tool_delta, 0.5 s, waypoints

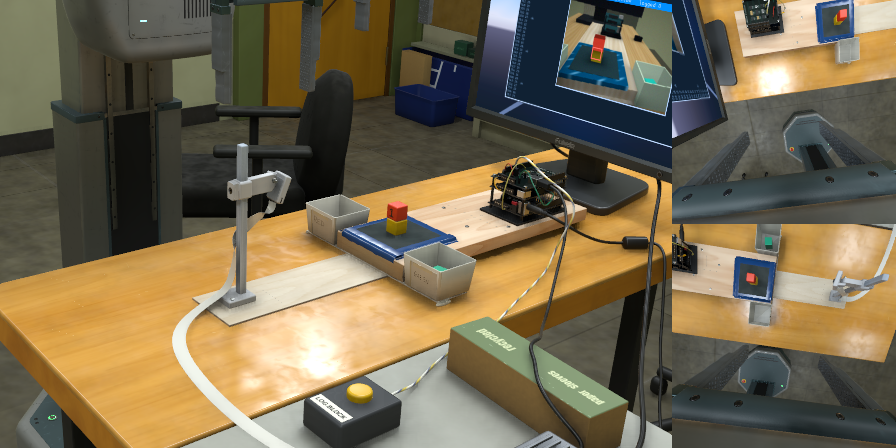R -79 325 1270, 0 100 0, -78 0 -63, 128. L 109 276 1559, 0 100 0, -78 0 -63, 128. Camera 544, 2 38 92, 100 -5 0

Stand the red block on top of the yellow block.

done
